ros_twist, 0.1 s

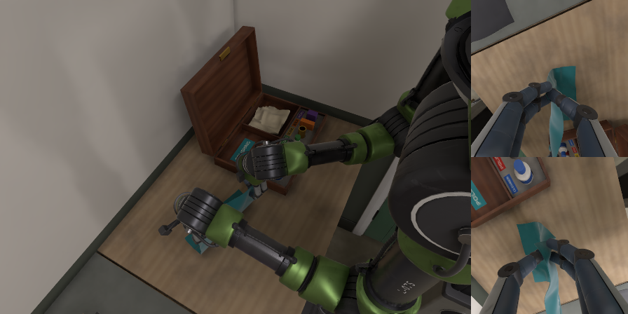R 403 -5 167, -3 -7 -100, -93 36 0, 0, tips 0 -8 146, 12 4 148, -12 5 147. L 467 192 184, 0 0 -100, 89 -45 0, 0, tips 0 5 147, 12 -5 147, -12 -3 148. Base. Camera 173 450 983, 32 -52 -79, -87 -49 -3

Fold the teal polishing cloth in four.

right_twist: {linear: {x: -0.057, y: 0.021, z: -0.053}, angular: {x: 0.04, y: 0.01, z: 0.00}}
right_gripper: {position: 0.000}
right_thumb: {thumb_x: 0.000, thumb_y: 0.000, thumb_z: 0.000}
right_index: {index_x: 0.000, index_y: 0.000, index_z: 0.000}
right_middle: {middle_x: 0.000, middle_y: 0.000, middle_z: 0.000}
left_twist: {linear: {x: -0.066, y: 0.023, z: -0.061}, angular: {x: 0.05, y: 0.01, z: 0.06}}
left_gripper: {position: 0.000}
left_thumb: {thumb_x: 0.000, thumb_y: 0.000, thumb_z: 0.000}
left_index: {index_x: 0.000, index_y: 0.000, index_z: 0.000}
left_middle: {middle_x: 0.000, middle_y: 0.000, middle_z: 0.000}
cmd_vel: {linear: {x: 0.000, y: 0.000}, angular: {z: 0.00}}
